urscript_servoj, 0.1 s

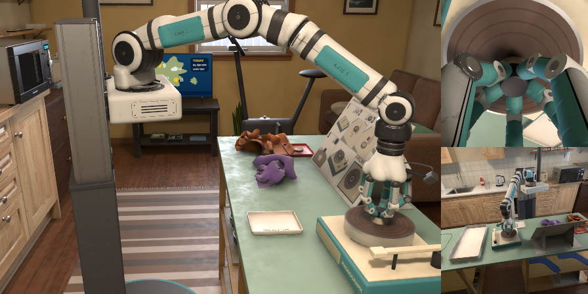R joints 44 67 55 -1 57 168, 559 -507 121, 0 0 -100, -86 52 0, 20, tips 0 -18 146, 17 -7 145, 10 14 146, -11 15 145, -18 -6 145. Torso joints 788. Base. Camera -49 -1200 573, 27 90 -33, 96 -28 1
servoj([0.7640, 1.1697, 0.9636, -0.0241, 1.0003, 2.9332])
rq_move(223)
set_thumb([0.000, -0.018, 0.146])
set_index([0.017, -0.007, 0.145])
set_middle([0.010, 0.014, 0.146])
set_ring([-0.011, 0.015, 0.145])
set_little([-0.018, -0.006, 0.145])
set_torso([0.788])
set_base([0.000, 0.000, 0.0000])

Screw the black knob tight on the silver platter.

servoj([0.7645, 1.1663, 0.9666, -0.0218, 1.0005, 2.9086])
rq_move(242)
set_thumb([0.000, -0.019, 0.145])
set_index([0.018, -0.006, 0.146])
set_middle([0.010, 0.015, 0.146])
set_ring([-0.012, 0.015, 0.146])
set_little([-0.018, -0.005, 0.145])
